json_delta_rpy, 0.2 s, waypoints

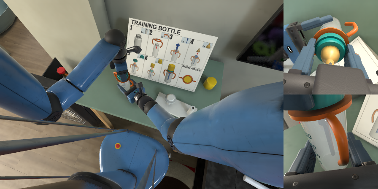R 366 136 44, 49 85 -21, 87 -50 0, 57. L 366 136 134, 0 0 -100, 83 56 0, 55. Base. Camera 11 -91 764, 40 15 -90, 33 -94 0

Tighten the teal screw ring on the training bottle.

{"right": {"position": {"x": 1.0, "y": 0.6, "z": 0.0}, "rotation": {"roll": 0.0, "pitch": -0.3, "yaw": 0.3}, "grip": 0.50}, "left": {"position": {"x": 0.4, "y": 0.4, "z": -0.5}, "rotation": {"roll": -0.3, "pitch": -0.3, "yaw": -29.7}, "grip": 0.47}}
